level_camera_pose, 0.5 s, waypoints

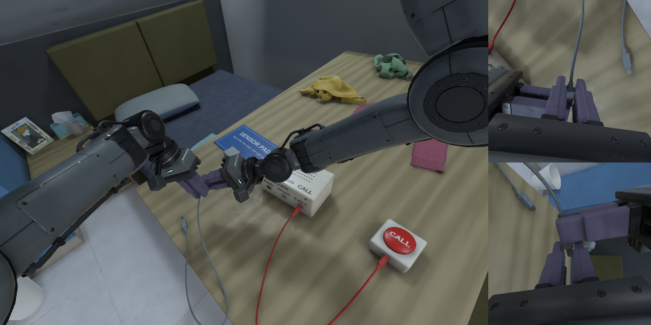R -170 443 388, -94 32 13, -32 -95 8, 16. L -183 439 356, 31 95 -8, -94 32 13, 15. Base. Camera 559, -11 70 71, 99 15 0
R458611347406532513468405508016 L454610339531595492406532513015 B500500500

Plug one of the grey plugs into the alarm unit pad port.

R458610347406534511467406506032 L454610339532594492406533513000
